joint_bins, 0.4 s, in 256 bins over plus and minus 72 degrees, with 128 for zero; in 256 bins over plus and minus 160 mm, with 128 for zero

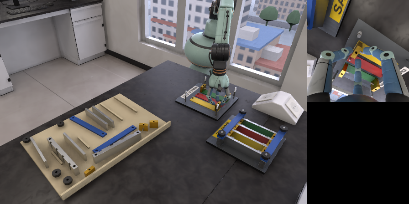R joints 60 63 53 11 59 113, 359 -588 64, 12 0 -99, -99 -3 -12, 30, tips 0 -23 147, 20 12 146, -20 12 147. Torso joints 322. Base. Camera 759 -1504 733, -55 61 -58, 74 67 0

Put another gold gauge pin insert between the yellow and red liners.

128 122 127 127 136 129 54 128 128 128 128 128 128 128 128 128 128 128 128 128
